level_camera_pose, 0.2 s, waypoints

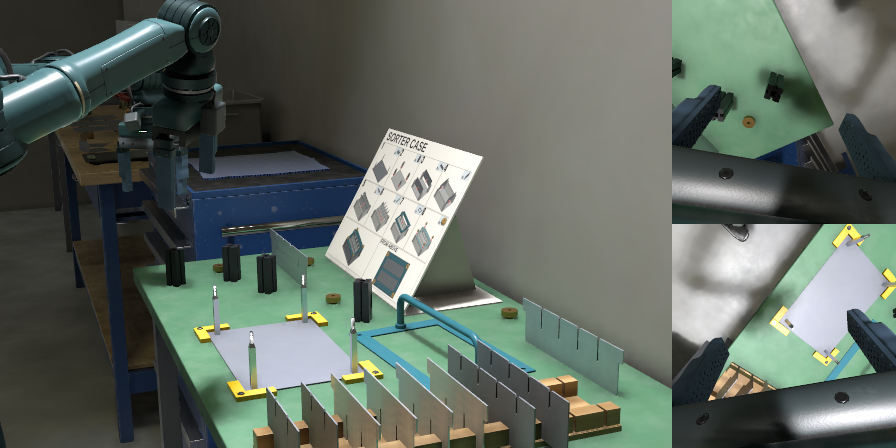R -200 225 1223, -10 96 25, 31 -21 93, 110. L -346 328 1738, 0 100 0, -92 0 39, 110. Base. Camera 529, -1 23 97, 100 3 0
R450556556490596525531479593110 L413582684500600500408500539110 B500500500

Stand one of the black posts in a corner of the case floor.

R451560564488596524539482590110
